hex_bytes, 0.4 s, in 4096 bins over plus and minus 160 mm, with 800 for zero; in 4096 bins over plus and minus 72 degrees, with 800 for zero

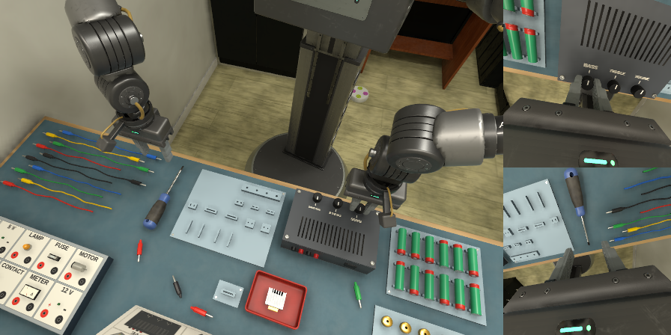R -237 566 393, 0 100 0, -95 0 32, 52. L 247 634 279, 0 100 1, -95 0 31, 21. Base. Camera 719, -1 85 53, 100 2 0

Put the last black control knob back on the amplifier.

8008008008008008008608017F4852800800800FFF800800800
